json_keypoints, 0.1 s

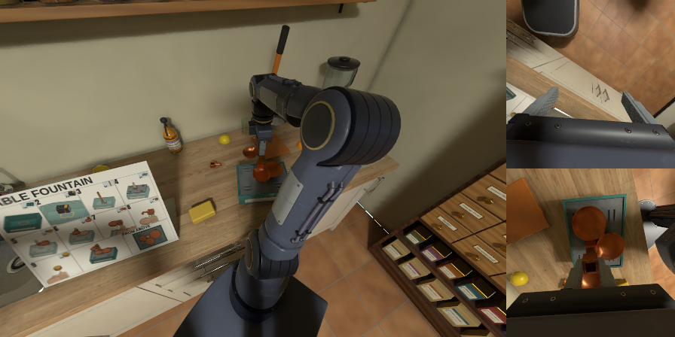R 279 -474 209, 1 0 -100, -68 73 -1, 25. L 392 398 213, 0 0 -100, 0 100 0, 110. Base. Head -54 48. Camera 18 -64 639, 39 -54 -74, -81 -59 0
{"right": {"points": [277.7, -474.1, 328.6, 294.1, -490.6, 208.8, 263.5, -457.6, 208.5]}, "left": {"points": [392.2, 397.9, 333.0, 391.9, 462.9, 213.0, 391.9, 332.9, 213.1]}, "base": [0.0, 0.0, 0.000], "head": [-0.942, 0.837]}

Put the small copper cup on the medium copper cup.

{"right": {"points": [277.6, -474.7, 319.1, 285.8, -482.0, 199.2, 272.2, -467.4, 199.1]}, "left": {"points": [392.1, 398.0, 333.0, 391.9, 463.0, 213.0, 391.9, 333.0, 213.0]}, "base": [0.1, 0.0, 0.001]}
